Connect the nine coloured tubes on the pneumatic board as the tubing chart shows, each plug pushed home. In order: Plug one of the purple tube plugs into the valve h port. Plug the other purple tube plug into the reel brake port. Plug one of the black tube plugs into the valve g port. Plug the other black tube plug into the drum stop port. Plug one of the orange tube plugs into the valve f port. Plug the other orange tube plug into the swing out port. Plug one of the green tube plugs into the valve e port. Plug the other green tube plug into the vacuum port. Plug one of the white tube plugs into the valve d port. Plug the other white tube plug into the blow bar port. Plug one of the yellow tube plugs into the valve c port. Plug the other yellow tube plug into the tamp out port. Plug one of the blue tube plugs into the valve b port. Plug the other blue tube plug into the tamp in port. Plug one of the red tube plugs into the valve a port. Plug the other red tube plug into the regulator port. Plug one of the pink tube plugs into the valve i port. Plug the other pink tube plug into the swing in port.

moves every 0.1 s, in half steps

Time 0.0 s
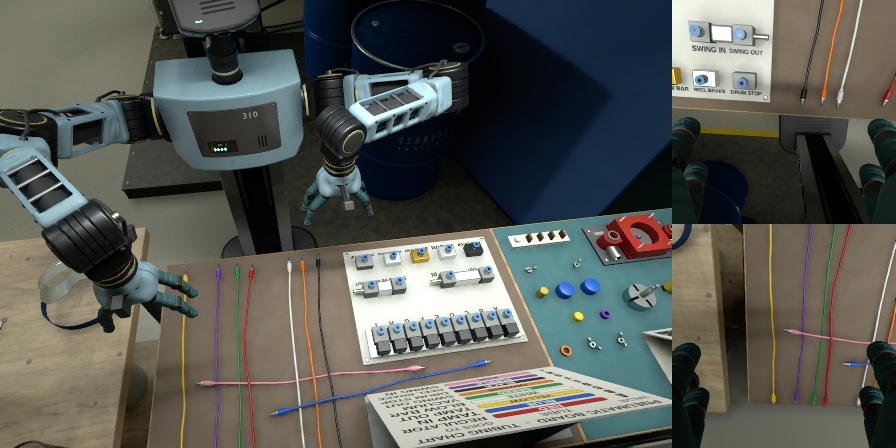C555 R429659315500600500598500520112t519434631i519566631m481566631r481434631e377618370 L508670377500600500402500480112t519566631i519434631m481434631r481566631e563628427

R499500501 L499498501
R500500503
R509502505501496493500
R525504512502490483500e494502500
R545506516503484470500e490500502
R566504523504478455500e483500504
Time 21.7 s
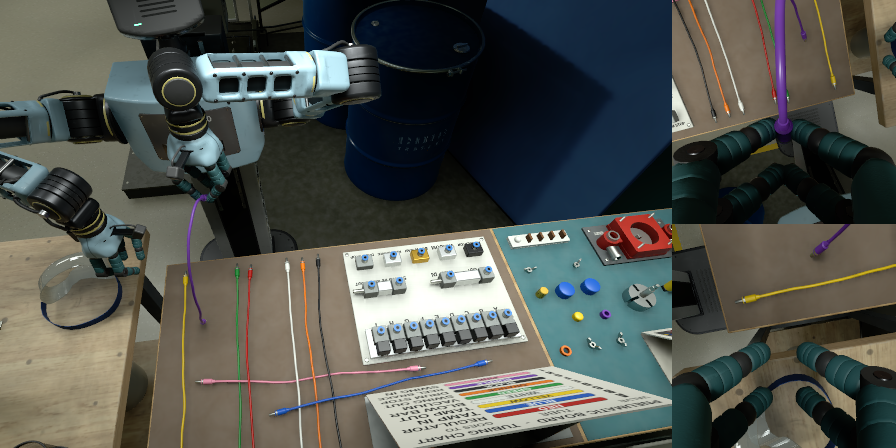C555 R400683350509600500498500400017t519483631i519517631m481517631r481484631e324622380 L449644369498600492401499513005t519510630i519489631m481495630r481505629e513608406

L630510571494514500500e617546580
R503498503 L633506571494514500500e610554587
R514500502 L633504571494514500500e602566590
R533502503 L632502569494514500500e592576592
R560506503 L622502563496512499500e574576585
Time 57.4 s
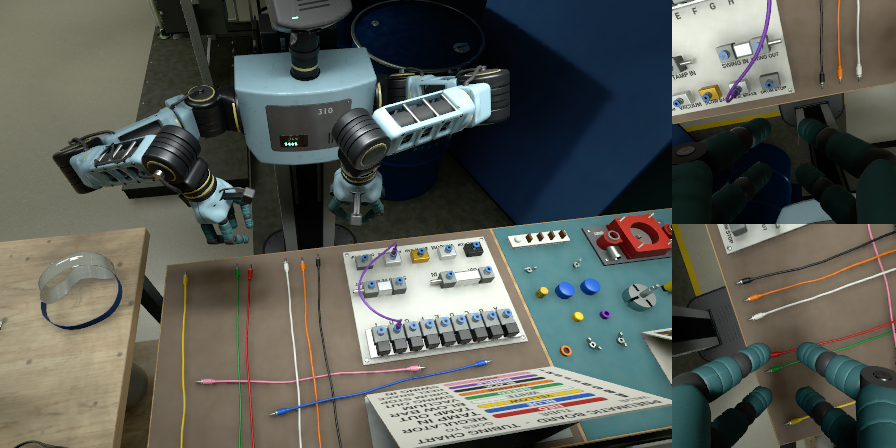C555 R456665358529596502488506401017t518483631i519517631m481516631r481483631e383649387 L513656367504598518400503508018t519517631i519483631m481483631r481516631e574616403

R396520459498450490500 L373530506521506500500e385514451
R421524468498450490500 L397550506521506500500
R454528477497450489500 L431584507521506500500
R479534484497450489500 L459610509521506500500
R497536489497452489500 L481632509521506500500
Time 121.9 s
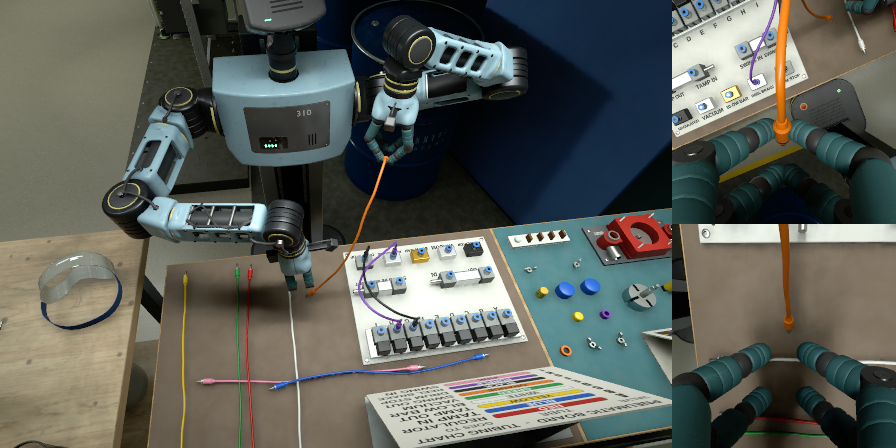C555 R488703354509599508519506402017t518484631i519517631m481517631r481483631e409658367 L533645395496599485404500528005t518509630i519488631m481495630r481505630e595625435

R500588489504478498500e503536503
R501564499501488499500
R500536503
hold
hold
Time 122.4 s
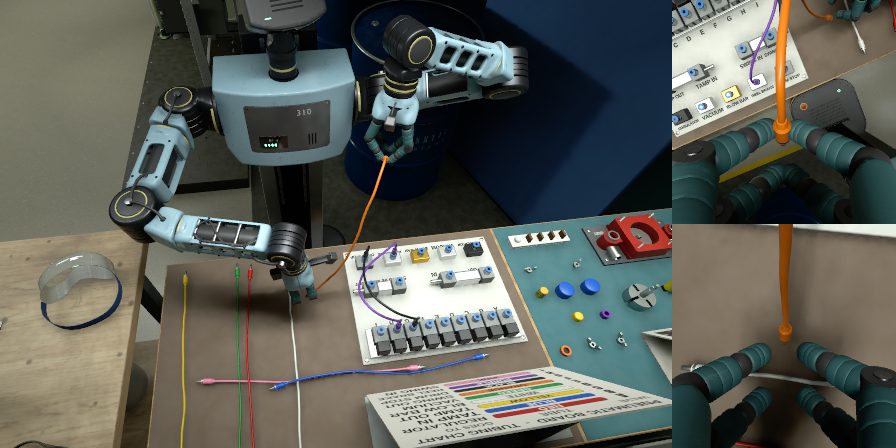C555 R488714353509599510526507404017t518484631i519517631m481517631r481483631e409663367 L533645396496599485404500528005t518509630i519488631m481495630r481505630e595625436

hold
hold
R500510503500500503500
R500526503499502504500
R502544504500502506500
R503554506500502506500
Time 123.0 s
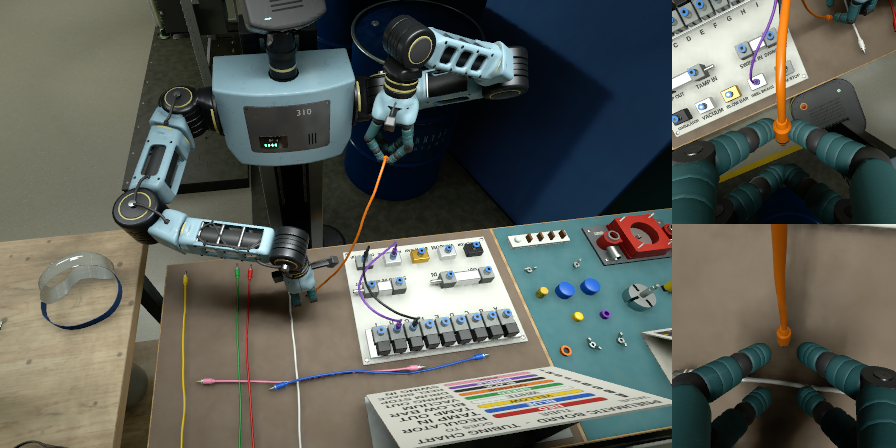C555 R488719353506599510525508404017t518484631i519517631m481517631r481483631e410664367 L533645396496599485404500528005t518509630i519488631m481495630r481505630e595625436

R502552507
R502540507
R500524506
hold
hold
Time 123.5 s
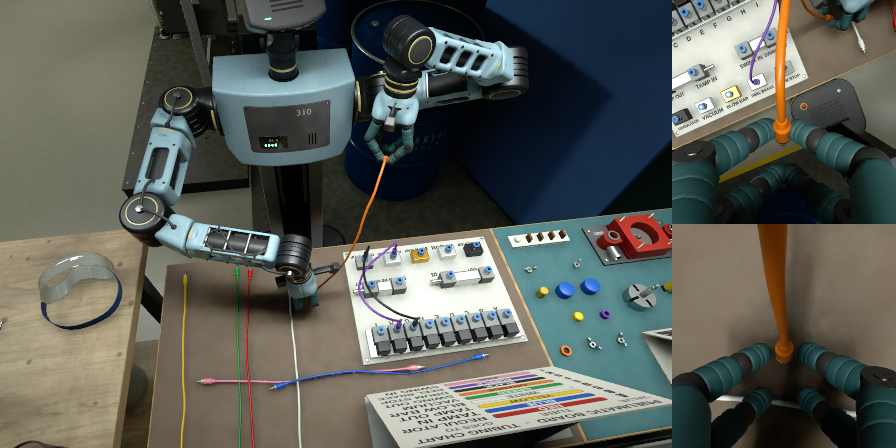C555 R489725354505599510525508404017t518484631i519517631m481517631r481483631e412668367 L533645396496599485404500528005t518509630i519488631m481495630r481505630e595625436

R499500501t500504500i500496500m500495500r500504500 Lt501479489i499536475
Li499536475
Rt500504500i500496500m500495500r500504500 Li499536475
Rt500504500i500496500m500495500r500504500 Li499536475
Rt500499500i500500501m500495500r500504500
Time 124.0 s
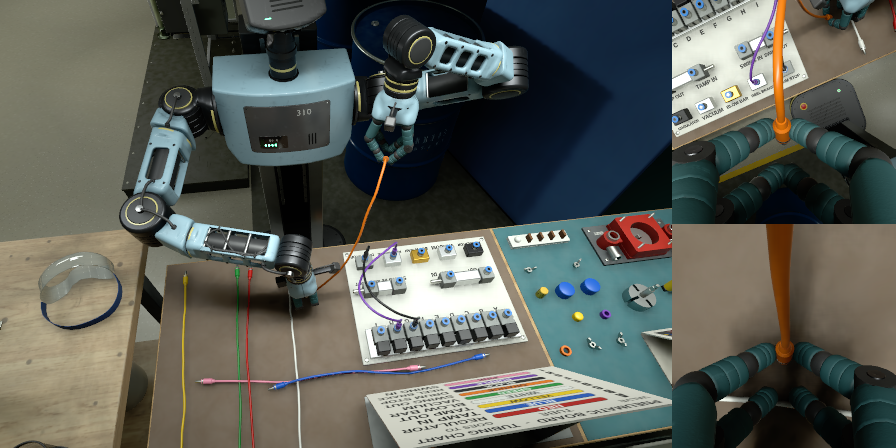C555 R489725354505599510525508404010t518488631i519513631m481510631r481488631e412668367 L533645396496599485404500528005t519509630i519488631m481495630r481505630e595625436

Ri500501500m500495500r500504500
Ri500500499m500495500r500504500
Rm500496500r500505500
hold
Rt500505498i500492497m500492496r500507497
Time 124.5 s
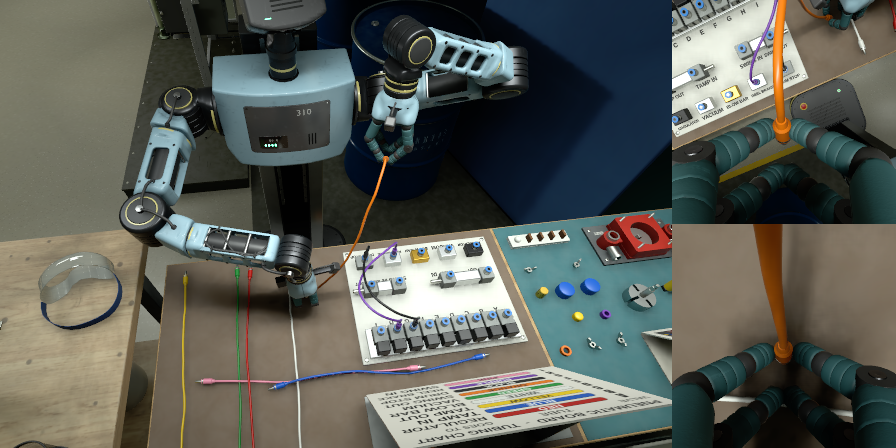C555 R489725354505599510525508404011t518486631i519514631m481506632r481493631e412668367 L533645396496599485404500528005t519509630i519488631m481495630r481505630e595625436

Rt500514494i500478490m500478487r500520488
Rt500501500i500499500m500496498r500504499
Rt500509497i500486494m500483491r500517492
Rt500518491i500474485m500471481r500528482
Rt500522487i500467478m500465473r500535474
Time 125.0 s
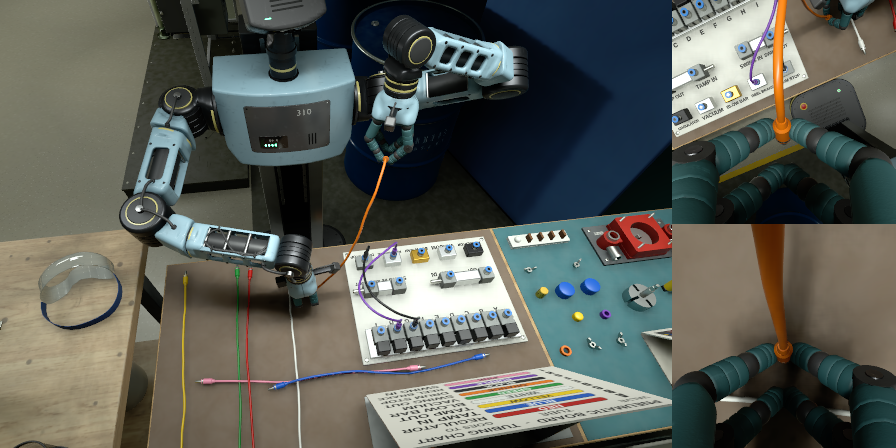C555 R489725354505599510525508404006t518489630i519511630m481504631r481494631e412668367 L533645396496599485404500528005t519509630i519488631m481495630r481505630e595625436

Rt500521488m500466474
Ri500467478m500466474
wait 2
R499486501
R499470501 L497500500
R497442500 L498502487497500500500
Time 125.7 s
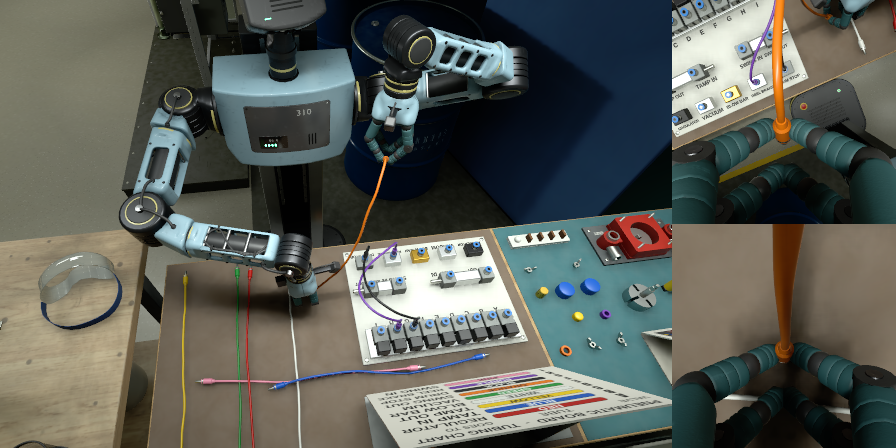C555 R489724354505599510525508404005t518490629i519511630m481504631r481495631e412667367 L533645395496599485404500528005t519509630i519488631m481495630r481505630e595625436

R494420497500502497500 L499504469492498500500
R488402486500506492500e481458497 L500510441485494502500
R480392474499510483500 L502514412478492504500
R471388457499514472500 L502518388471490506500
R465388446500518465500 L503518375468488506500e496508478
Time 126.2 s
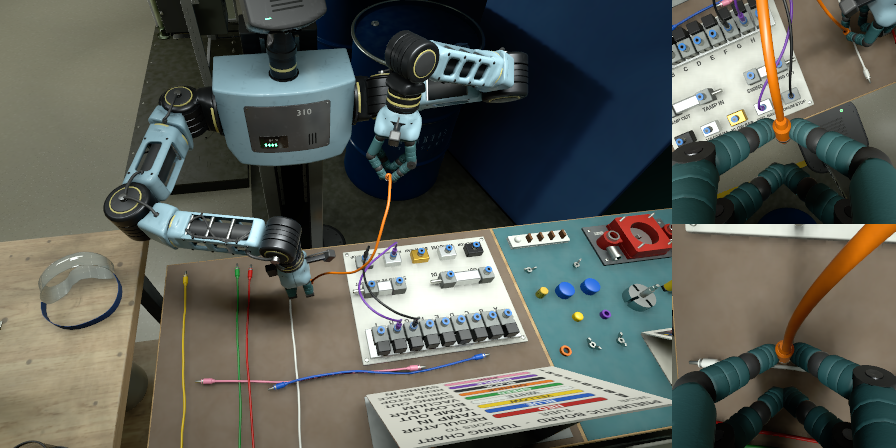C555 R487705350513599509521506402005t518490629i519511630m481504631r481495631e407660367 L533648383495597475403501524005t519509630i519488631m481495630r481505630e595626432

R462388438498520460500 L503520370466488504500e495506476
R460388434498522458500 L504520368465488506500
R460390434497522456500 L506522367463488504500
R460390434498524455500 L506522367463488504500
R462390435498524455500 L506522367463488504500
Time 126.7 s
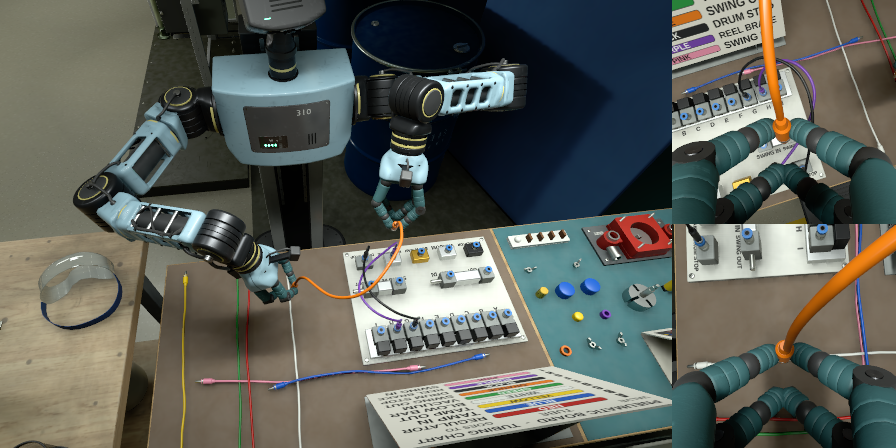C555 R480683337542591504508501400005t518490629i519511630m481504631r481495631e394657370 L534652355494589455401502515005t519509630i519488631m481495630r481505630e593628426

R462390435498524458500 L506520367465488506500
R463394436498522458500e471486514 L504520371465488506500e484512461
R468400441497520459500 L503518378468490506500e481510461
R474418452497516468500 L504516401472492504500e483508468
R480438465498512476500 L502510426478494504500
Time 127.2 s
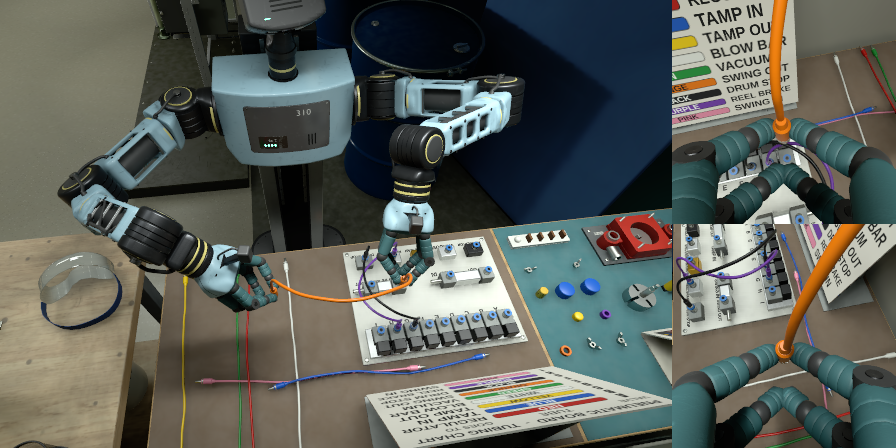C555 R474662324566575495493500400005t518490629i519511630m481504631r481495631e388654373 L535656329496578437400501508005t519509630i519488631m481495630r481505630e589630418

R489462479498508485500 L502506459485496502500
Rt501519490i500466477
L501500496
hold
hold
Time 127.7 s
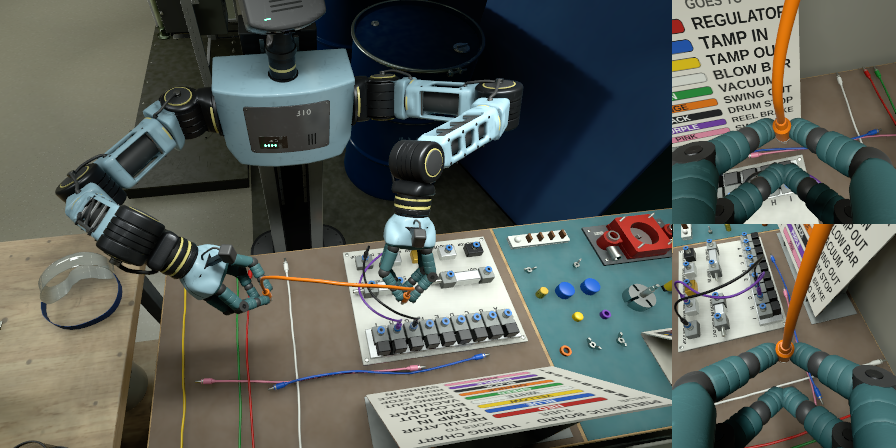C555 R473657321570571492489500401005t519490629i519511630m481504631r481495631e387654373 L536657324496573432400500506005t519509630i519488631m481495630r481505630e589631417

hold
Lt499479489i501536474
L500498503
R502500504
hold
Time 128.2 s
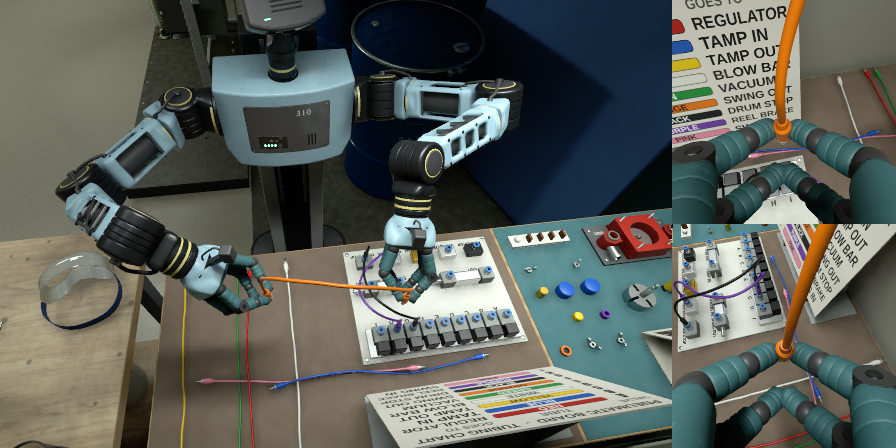C555 R473657321570571492489500401005t519490629i519511630m481504631r481495631e387654373 L536657323496573432400500506005t518509630i519488631m481495630r481505630e589631417

hold
hold
L500498503
B497507500
B491519500
B483532499
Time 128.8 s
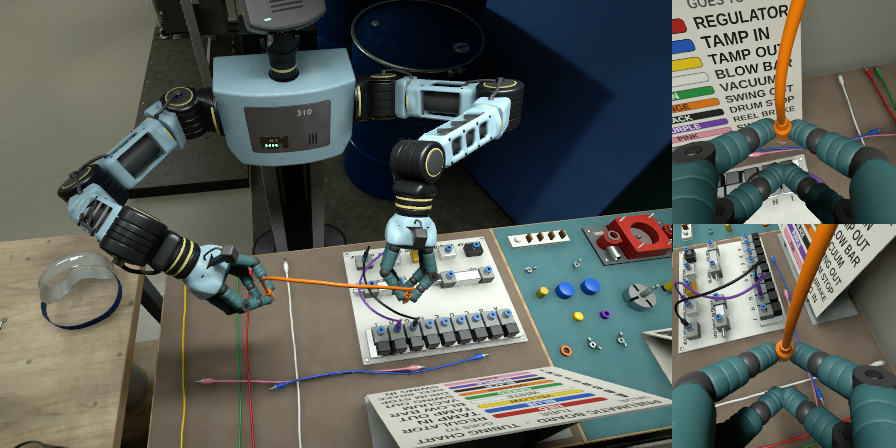C555 R475658322571570493489500401005t519490629i519511630m481504631r481495631e390654375 L537657324497573432400501506005t518509630i519488631m481495630r481505630e592631419

L515498511 B478543499
B474551500
B473554500
B474551500
B478544499
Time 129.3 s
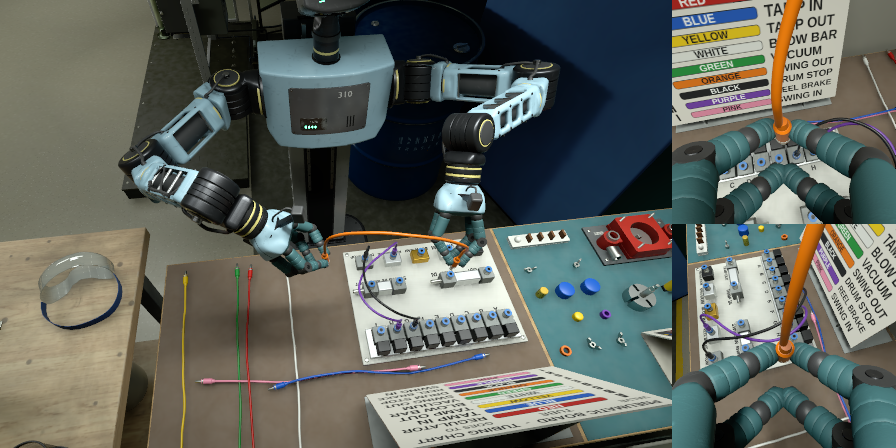C555 R500657340570571492489500401005t519490629i519511630m481504631r481495631e413654392 L562657342496573432400500506005t518509630i519488631m481495630r481505630e615631435

Rt499519491i501466476 B483533499
B490520500
hold
hold
hold
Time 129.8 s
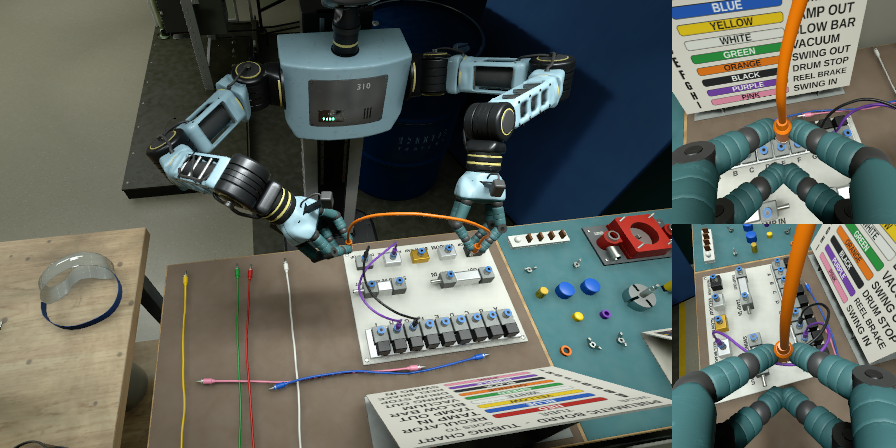C555 R507657345570571492489500401005t518489630i519510630m481504631r481495631e421654398 L570657348496573432400500506005t518509630i519488631m481495630r481505630e623631441

hold
hold
hold
hold
hold
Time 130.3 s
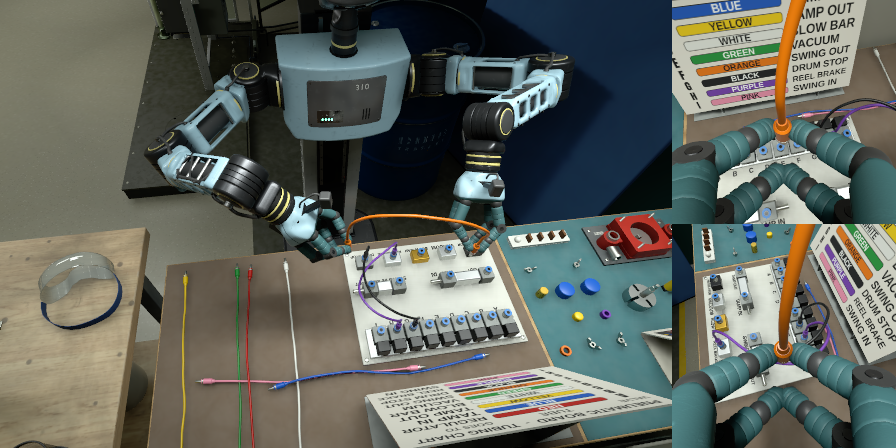C555 R508657345570571492489500401005t518489630i519510630m481504631r481495631e421654398 L570657348496573432400500506005t518509630i519488631m481495630r481505630e623631441

hold
hold
hold
R502502504500506500500 L500512500
R504508504500512500500 L498530493
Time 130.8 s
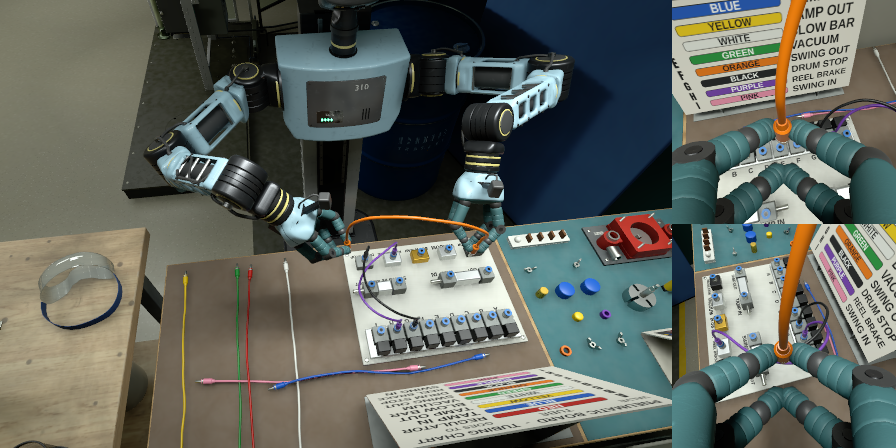C555 R507657345570571492488500401005t518489630i519510630m481504631r481495631e421654398 L570657348496573432400500506005t518509630i519488631m481495630r481505630e623631441

R509518505500524500500 L494558483497500500500
R512524508500534500500 L493582475496500499500
R513528509500540500500 L490600469494500500500
R515528511500540500500 L490612466493500499500
R513524509500534500500 L489614468
